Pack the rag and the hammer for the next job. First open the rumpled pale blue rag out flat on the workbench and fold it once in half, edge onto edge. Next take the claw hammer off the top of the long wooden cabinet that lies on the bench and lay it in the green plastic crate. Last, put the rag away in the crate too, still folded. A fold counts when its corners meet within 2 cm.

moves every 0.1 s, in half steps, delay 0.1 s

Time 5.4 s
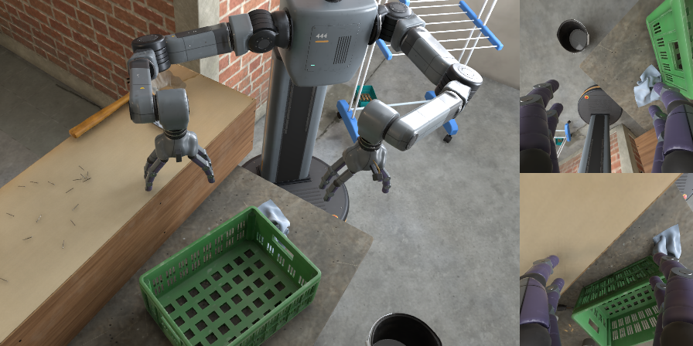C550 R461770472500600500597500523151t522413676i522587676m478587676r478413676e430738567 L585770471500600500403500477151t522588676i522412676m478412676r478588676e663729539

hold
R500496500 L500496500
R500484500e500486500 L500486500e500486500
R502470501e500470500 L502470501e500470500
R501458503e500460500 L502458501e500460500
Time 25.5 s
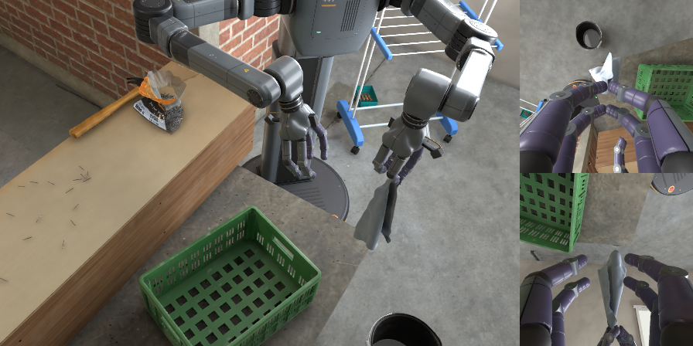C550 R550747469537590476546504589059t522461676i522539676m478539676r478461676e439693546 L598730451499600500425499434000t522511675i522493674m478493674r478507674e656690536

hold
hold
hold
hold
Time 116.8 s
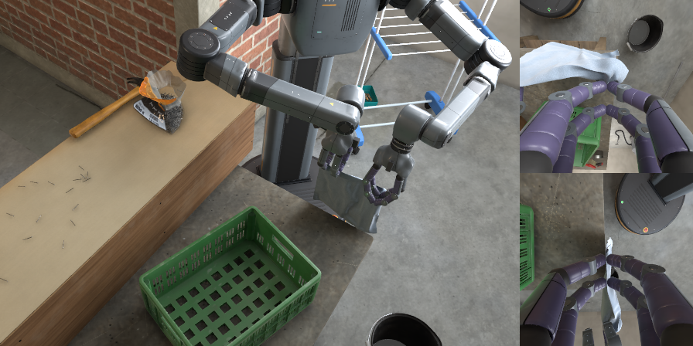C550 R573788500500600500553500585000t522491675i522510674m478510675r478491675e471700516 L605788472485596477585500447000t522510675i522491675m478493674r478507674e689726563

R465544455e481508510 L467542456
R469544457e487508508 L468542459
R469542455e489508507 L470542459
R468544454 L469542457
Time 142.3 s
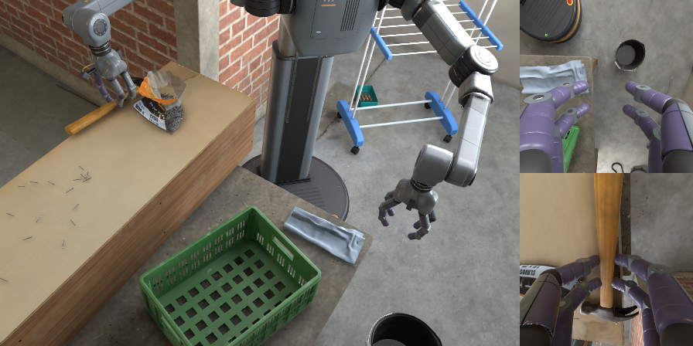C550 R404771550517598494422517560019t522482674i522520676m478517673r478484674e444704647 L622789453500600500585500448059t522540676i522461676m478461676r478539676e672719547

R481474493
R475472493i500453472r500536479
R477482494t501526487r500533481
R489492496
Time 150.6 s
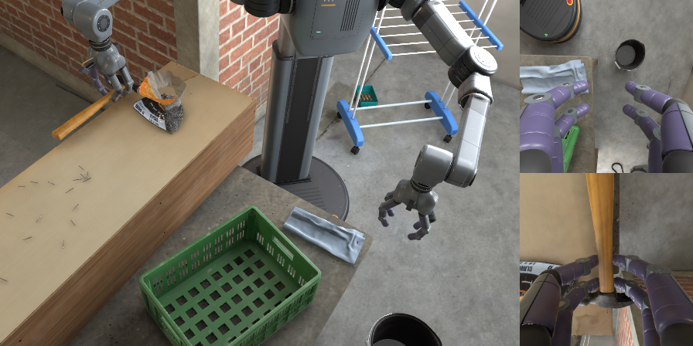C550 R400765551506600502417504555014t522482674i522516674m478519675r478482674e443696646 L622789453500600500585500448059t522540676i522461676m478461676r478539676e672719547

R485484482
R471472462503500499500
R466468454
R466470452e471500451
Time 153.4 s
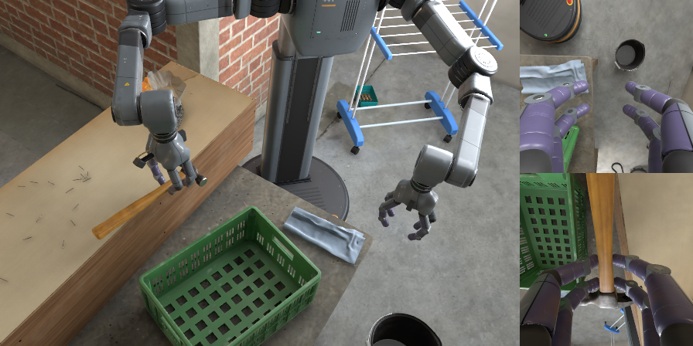C550 R464760454506600501430504571014t522483674i522516674m478519675r478482674e435698554 L622789453500600500585500448059t522540676i522461676m478461676r478539676e672720547

R596510445496502499500e538502431
R596512445498504499500
R595510443
R597514444499502497500
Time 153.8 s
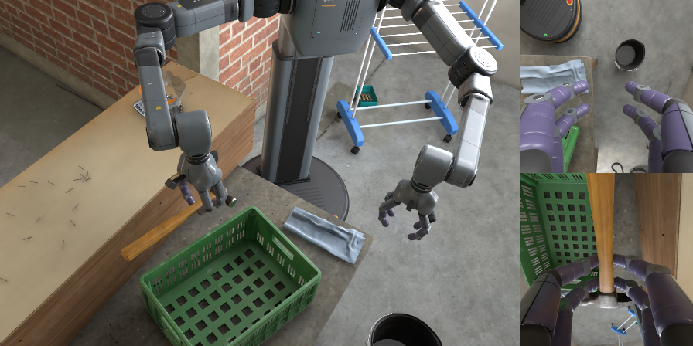C550 R485763441506600499431505572014t522483674i522516674m478519675r478482674e445699538 L622789453500600500585500448059t522540676i522461676m478461676r478539676e672720547

R594514445496504499500
R593512448496504499500
R596510447
R594512447496502499500
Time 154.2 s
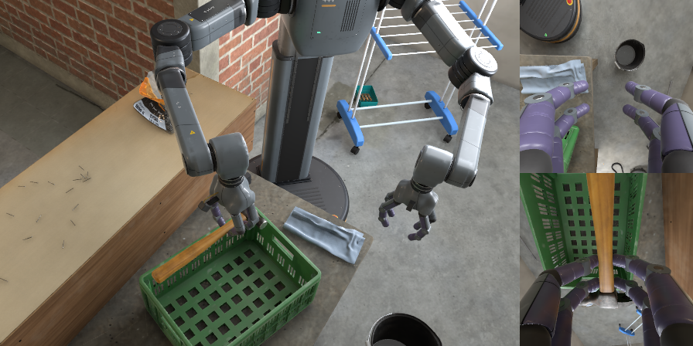C550 R503767430506600498433505574014t522483674i522516674m478519675r478482674e455701528 L622789453500600500585500448059t522540676i522461676m478461676r478539676e672720547

R584520450496504499500
R571530456
R551538465
R533546474
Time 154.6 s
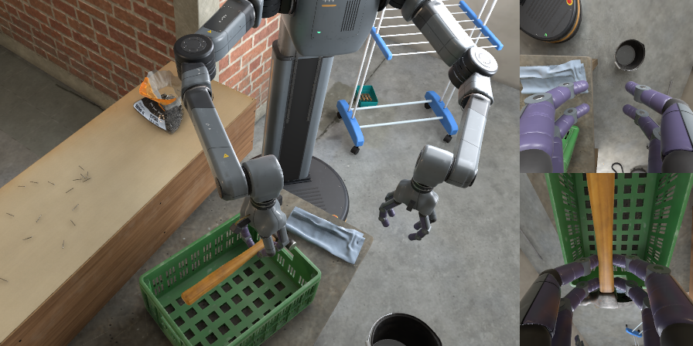C550 R523773417507600497434506575014t522483674i522516674m478519675r478482674e475704514 L622789453500600500585500448059t522540676i522461676m478461676r478539676e672720547

R522552480
R517550483
R508530490
hold
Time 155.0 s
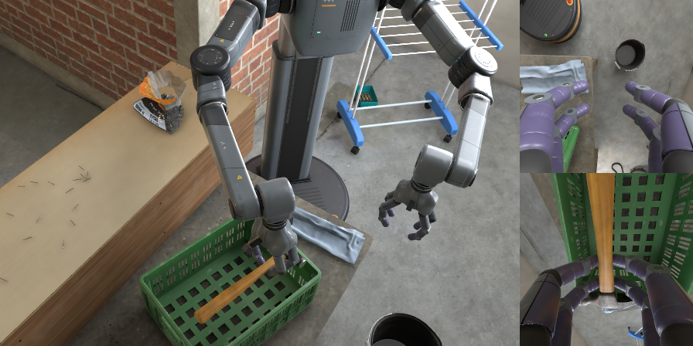C550 R528785412506600497434506575014t522483674i522516674m478519675r478482674e483708512 L622789453500600500585500448059t522540676i522461676m478461676r478539676e672720547

hold
hold
R499494502
hold
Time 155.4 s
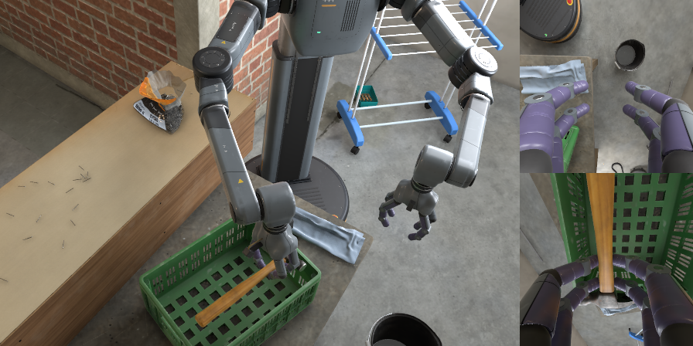C550 R527785412507600496434507575014t522483674i522516674m478519675r478482674e482708512 L622789453500600500585500448059t522540676i522461676m478461676r478539676e672720547

R502516501
R502550501
R501576503
R499584502
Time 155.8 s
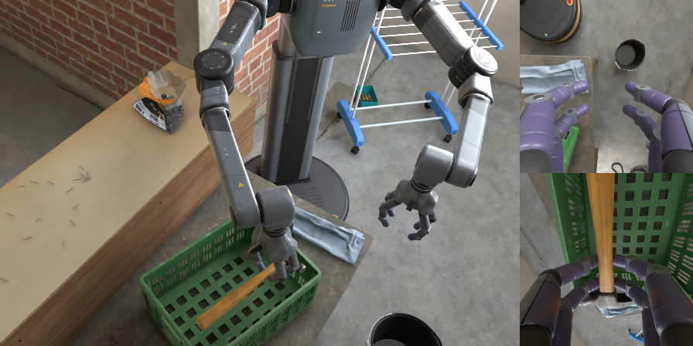C550 R528793412507600497434507575014t522483674i522516674m478519675r478482674e485713512 L622789453500600500585500448059t522540676i522461676m478461676r478539676e672720547

R499584502
R499582502
R501580503
R501582503
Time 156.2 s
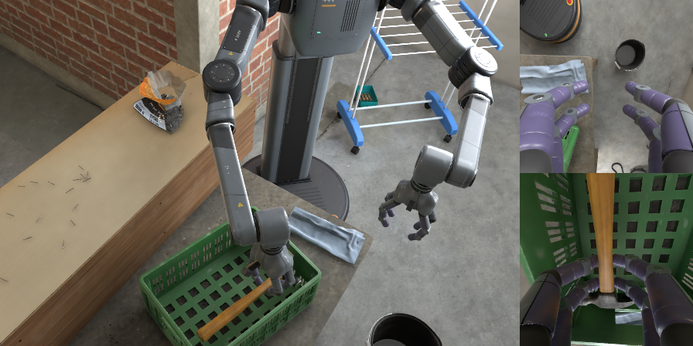C550 R528813412507600497434507575014t522483674i522516674m478519675r478482674e491721511 L622789453500600500585500448059t522540676i522461676m478461676r478539676e672720547

R501570503
R502546501
R500528500
R499524502
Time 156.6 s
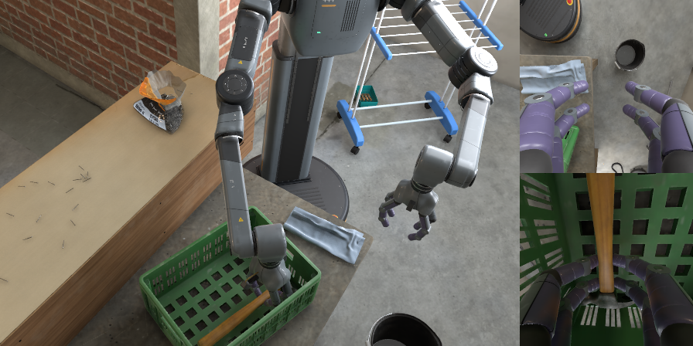C550 R528826412507600497434507575014t522483674i522516674m478519675r478482674e498726512 L622789453500600500585500448059t522540676i522461676m478461676r478539676e672720547

R499518502
R502512501
R500504500
hold
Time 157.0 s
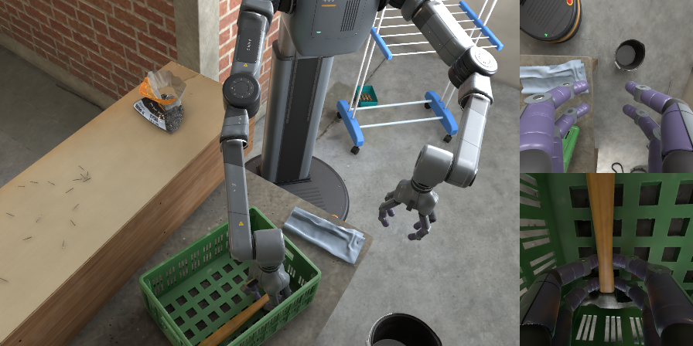C550 R528832412507600497434507575014t522483674i522516674m478519675r478482674e502728512 L622789453500600500585500448059t522540676i522461676m478461676r478539676e672720547

R502500501t500513494i500480491m500478490r500523490
Rt500501500i500499500m500499500r500501500
Rt500499500i500501500m500501500r500499500
Rt500498500i500502500m500502500r500498500
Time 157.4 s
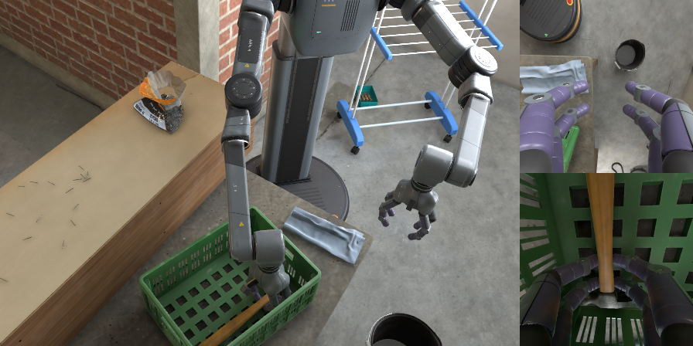C550 R528832412507600496434507575016t522482674i522516674m478520675r478481675e503728512 L622789453500600500585500448059t522540676i522461676m478461676r478539676e672720547

Rt500497500i500503500m500503500r500498500
Rt500492500i500511501m500508500r500492500
Rt500490501i500514501m500510501r500491500
R497502501t500493501i500515502m500510501
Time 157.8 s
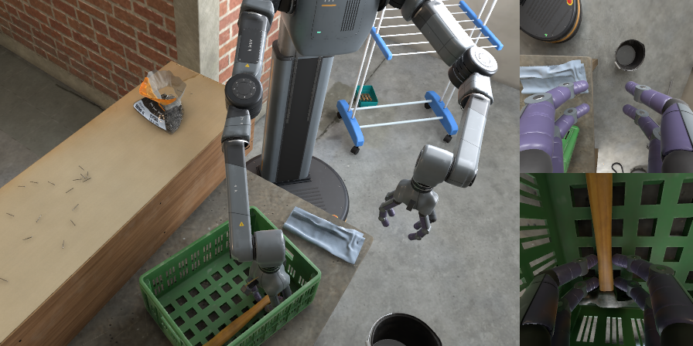C550 R528832412507600497434507575028t522474675i522522674m478525675r478475675e503728512 L622789453500600500585500448059t522540676i522461676m478461676r478539676e672720547

Ri500513502m500508501
Ri500510502
Ri500509502
hold
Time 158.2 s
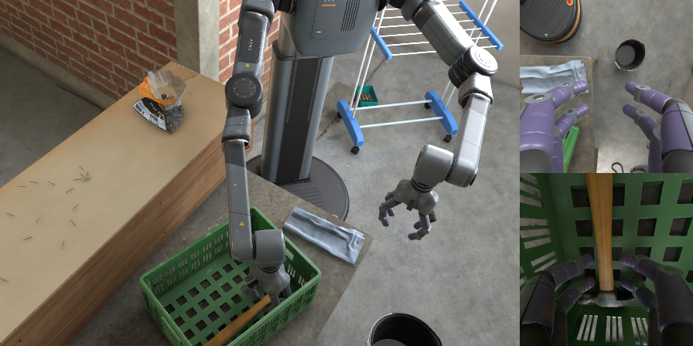C550 R528831412507600497434507575044t522469675i522533675m478534676r478469675e503728512 L622789453500600500585500448059t522540676i522461676m478461676r478539676e672720547

hold
Ri500506502m500500501
hold
Ri500505502m500499500
Rm500498500
R497482501i500504502m500498500
R497440503m500498500
R497406501i500498500m500498500
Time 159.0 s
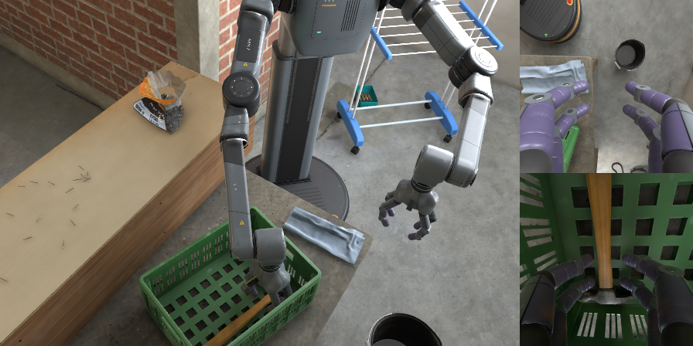C550 R528826412507600496434507575048t522469675i522536677m478532676r478469675e497726512 L622789453500600500585500448059t522540676i522461676m478461676r478539676e672720547

R497394501i500495499
R499394502i500495499
R502396501
R502398501
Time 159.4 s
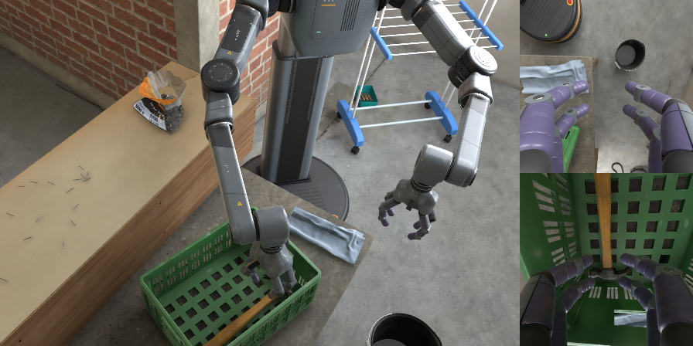C550 R527803413507600496434508575043t522469675i522532676m478531676r478469675e485716512 L622789453500600500585500448059t522540676i522461676m478461676r478539676e672720547

R501398503
R502408513t500501500i500496499m500496499r500502500
R509426529502498501500t500505499i500491497m500491497r500507498e467466509
R518452551501494503500t500501500i500496499m500497499r500502500e459470513
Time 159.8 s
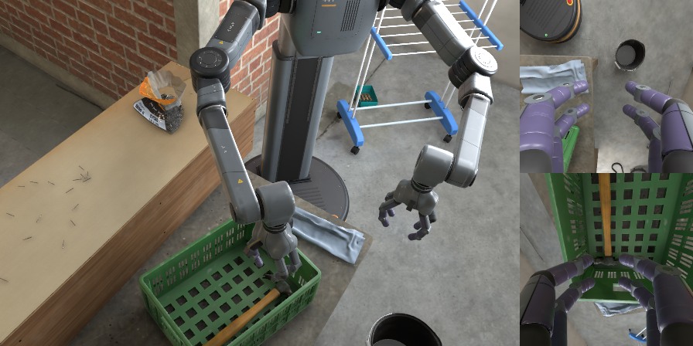C550 R528784416507600496434508575038t522471675i522528675m478527675r478471675e478708513 L622789453500600500585500448059t522540676i522461676m478461676r478539676e672720547

R527476573503488503500t500506499i500491498m500491498r500509498e451486523
R533496591503486503500t500500501i500500501m500500501r500500501e451494525
R535504598503486503500t500504499i500494499m500495499r500506499e454500526
R534506600504486501500t500499501i500504502m500505502r500497502e462502522
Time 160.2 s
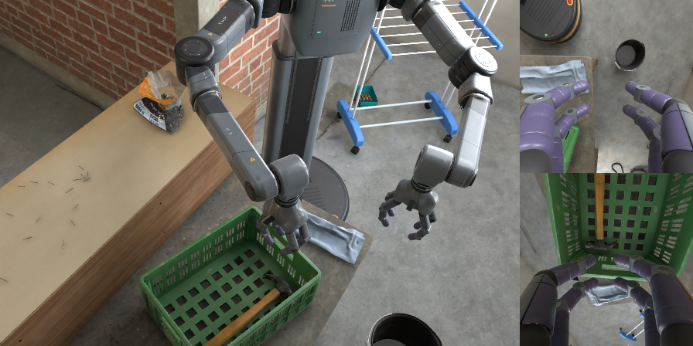C550 R535781434504600497427505568030t522474675i522523675m478522675r478476675e467705519 L622789453500600500585500448059t522540676i522461676m478461676r478539676e672720547

R536506600506486502500e467498522
R536510600505486504500t500500501i500501501m500501501r500500501
R535512598503486503500i500501500m500501500r500499500
R533520593503486503500i500497499m500497499r500503499
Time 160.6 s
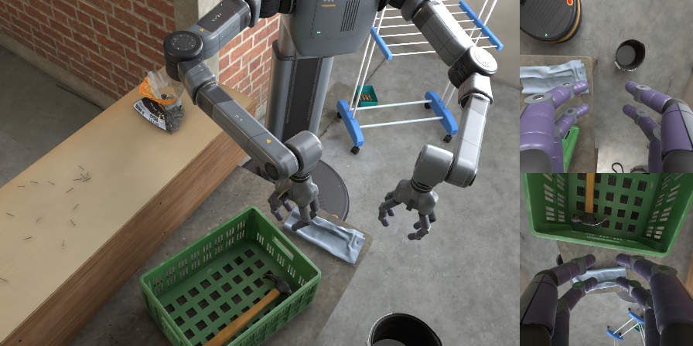C550 R543783455502600498420503560031t522475676i522525676m478525676r478475676e460705524 L622789453500600500585500448059t522540676i522461676m478461676r478539676e672720547

R530530587506486502500t500501500i500500501m500500501r500501500
R527540578504488501500i500500501m500500501
R523550566502492501500i500501500m500501500
R520560556502494501500r500499500
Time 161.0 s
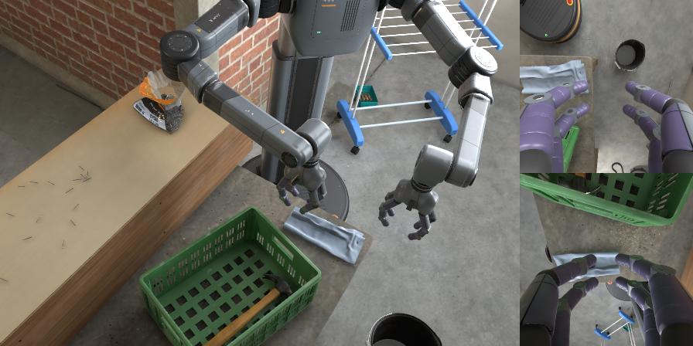C550 R549791472501600500415501553030t522476676i522524676m478525676r478476676e459708525 L622789453500600500585500448059t522540676i522461676m478461676r478539676e672720547

R520568550502494501500
R519576547501494498500
R520580545501494498500
R518580545500494500500e515522495
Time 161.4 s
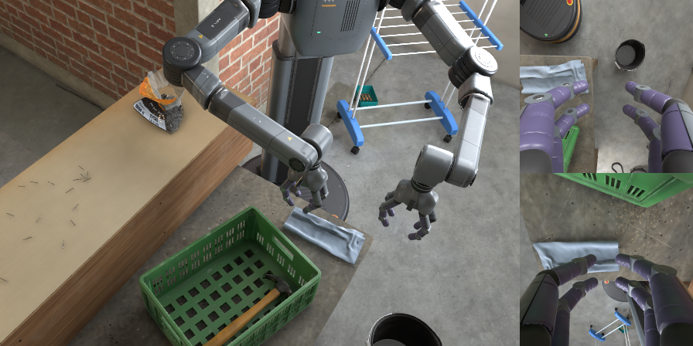C550 R553808483501600501413500550030t522476676i522525676m478525676r478475676e460714525 L622789453500600500585500448059t522540676i522461676m478461676r478539676e672720547

R518580545500494500500
R514560533
R507528515
hold
